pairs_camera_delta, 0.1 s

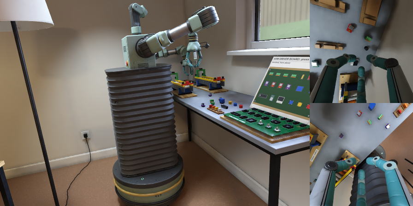R 263 -252 1414, 10 97 24, -89 19 -41, 29, tips 0 -22 146, 20 11 147, -20 11 146. L 344 -287 2079, 34 90 28, 50 -43 76, 30, tips 0 23 147, 20 -11 146, -20 -11 146. Base. Camera 1093, -10 -97 -24

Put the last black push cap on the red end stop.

R: position x=+0 y=+0 z=+0 grip=+1 thumb thumb_x=+0 thumb_y=-1 thumb_z=+0 index index_x=+0 index_y=+0 index_z=+0 middle middle_x=+0 middle_y=+0 middle_z=+0 | L: position x=+46 y=+37 z=+24 rotation rx=+0.5 ry=-0.1 rz=-0.5 grip=+1 index index_x=+0 index_y=+0 index_z=+0 middle middle_x=+1 middle_y=+0 middle_z=-1 | base forward=+0 left=+0 turn_left=+0.0
